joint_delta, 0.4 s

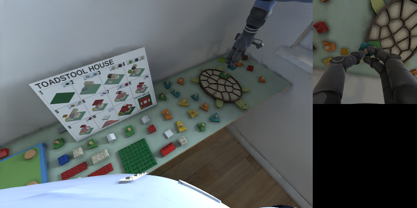R joints 110 34 -120 87 -73 17 1, 867 -273 96, 0 0 -100, -78 63 0, 0, tips 0 -11 177, 15 15 179, -15 6 176. Torso joints 607. Base. Camera 127 11 612, 56 13 -82, 22 -97 0

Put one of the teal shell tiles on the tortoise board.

R488492524501486492672500t500507497i500490497m500500500
